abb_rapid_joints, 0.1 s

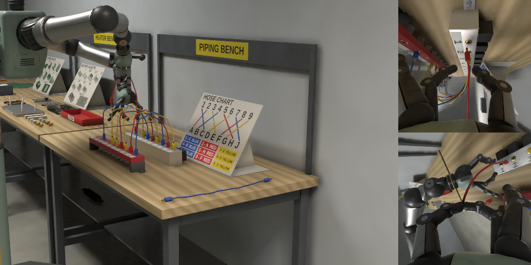R joints 116 68 -112 132 -43 8 -86, 478 -129 340, 28 61 -74, -31 -67 -67, 0, tips 0 -11 129, 23 77 145, 0 5 131, -23 78 145. L joints 76 20 -97 85 -44 10 -33, 522 -109 136, -8 -64 -76, 99 -12 0, 28, tips 0 24 145, 23 -103 129, 0 -22 146, -23 -102 129. Torso joints 875. Base. Camera -555 -2437 608, 52 83 -21, 85 -53 0
T_ROB_R: MoveAbsJ [116.0,67.7,-111.7,132.1,-42.8,8.0,-85.7], vmax, fine, tool0;
T_ROB_R: g_MoveTo 0.0;
T_ROB_R: Set_thumb [0.0,-11.0,129.3];
T_ROB_R: Set_index [23.0,77.2,145.2];
T_ROB_R: Set_middle [0.0,4.6,131.2];
T_ROB_R: Set_ring [-23.0,77.8,145.0];
T_ROB_L: MoveAbsJ [76.1,20.0,-96.5,85.0,-44.0,10.4,-33.2], vmax, fine, tool0;
T_ROB_L: g_MoveTo 28.2;
T_ROB_L: Set_thumb [0.0,24.0,145.0];
T_ROB_L: Set_index [23.0,-102.8,128.8];
T_ROB_L: Set_middle [0.0,-21.9,146.4];
T_ROB_L: Set_ring [-23.0,-102.3,128.9];
Set_torso [874.9];
Set_base [0.0,0.0,0.0];

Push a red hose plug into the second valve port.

T_ROB_R: MoveAbsJ [116.0,67.5,-111.7,132.1,-42.8,8.0,-85.6], vmax, fine, tool0;
T_ROB_R: g_MoveTo 0.3;
T_ROB_R: Set_thumb [0.0,-6.9,127.0];
T_ROB_R: Set_index [23.0,77.9,145.1];
T_ROB_R: Set_middle [0.0,-1.8,127.1];
T_ROB_L: MoveAbsJ [76.1,20.1,-96.5,85.1,-44.0,10.4,-33.2], vmax, fine, tool0;
T_ROB_L: g_MoveTo 27.9;
T_ROB_L: Set_thumb [0.0,24.1,145.0];
T_ROB_L: Set_index [23.0,-103.0,128.6];
T_ROB_L: Set_middle [0.0,-21.9,146.3];
Set_base [-0.2,0.0,0.0];
